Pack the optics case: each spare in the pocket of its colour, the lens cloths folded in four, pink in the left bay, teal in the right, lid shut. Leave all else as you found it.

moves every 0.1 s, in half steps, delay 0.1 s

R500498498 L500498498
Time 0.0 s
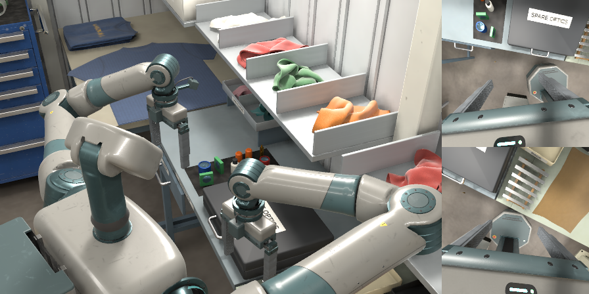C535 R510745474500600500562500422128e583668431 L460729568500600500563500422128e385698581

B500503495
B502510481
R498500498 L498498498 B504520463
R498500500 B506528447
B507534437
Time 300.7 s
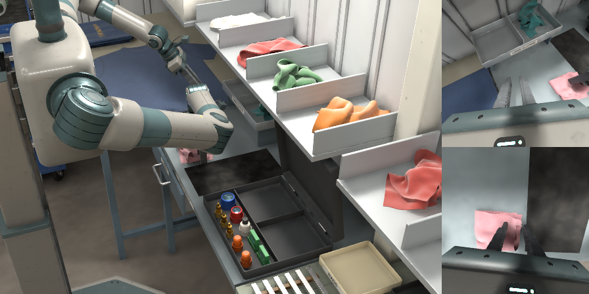C535 R478795652502600505521504402043e489710567 L478760716557582500500500400022e365663720

hold
hold
hold
R497510508508500501492
hold
R494510511508500501495
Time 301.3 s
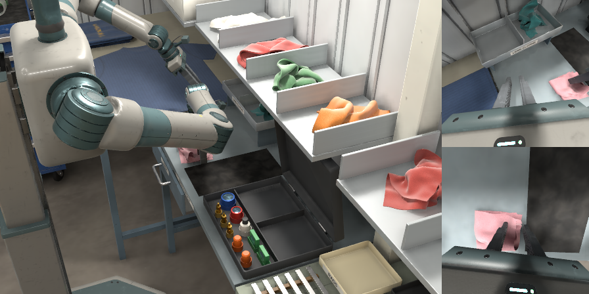C535 R478795653502600505521505402035e489710567 L478760717557582500500500400022e365663720

hold
hold
hold
hold
hold
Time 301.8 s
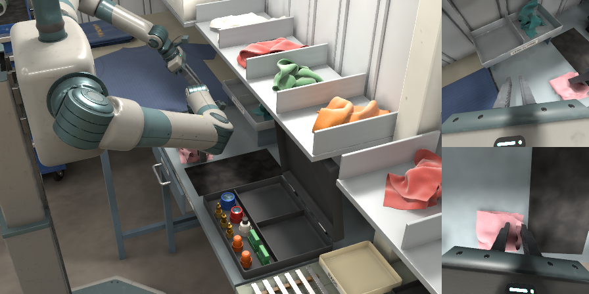C535 R477795653502600506521506402032e489710567 L478760717557582500500500400022e365663720

R498506502504500499492
hold
R498506500502500500497
R498506500502500500500
hold
hold
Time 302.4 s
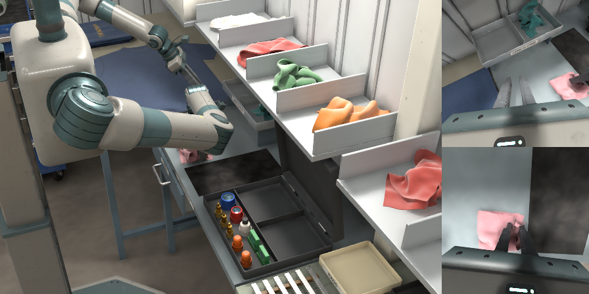C535 R477795653502600507521507403022e489711566 L478760717557582500500500400022e365663720

hold
R498506498502500500492
hold
R498506500500500500496
hold
hold
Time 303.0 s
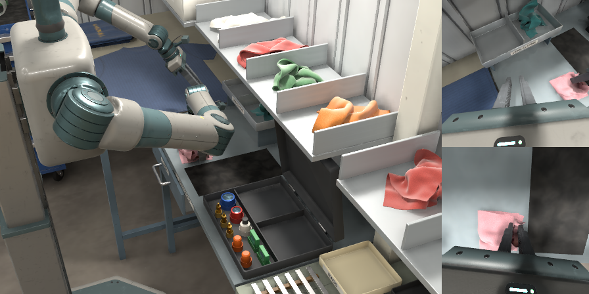C535 R477795653502600507521507403014e489711566 L478760717557582500500500400022e365663720

hold
R498508500502500500494
hold
R500508500502500500496
hold
